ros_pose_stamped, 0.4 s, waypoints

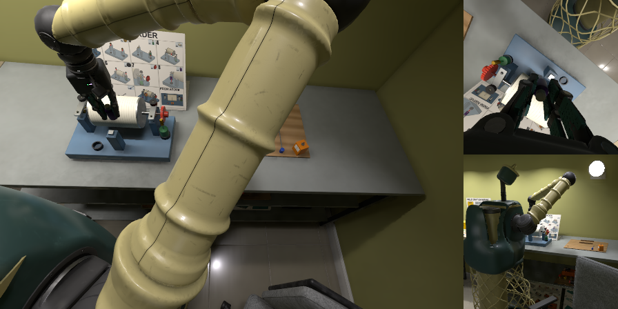R 491 86 235, 1 -1 -100, -59 81 -1, 22. Base. Camera 156 -325 752, 51 4 -86, 27 -96 11
pose: {position: {x: 0.4906, y: 0.0863, z: 0.2355}, orientation: {x: -0.309, y: 0.951, z: -0.005, w: 0.002}}
gripper: {position: 0.0222}
base: {forward: 0.0000, left: 0.0000, turn_left: 0.000}

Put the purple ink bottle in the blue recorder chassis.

pose: {position: {x: 0.4528, y: 0.1649, z: 0.1745}, orientation: {x: -0.319, y: 0.948, z: -0.001, w: 0.002}}
gripper: {position: 0.0000}
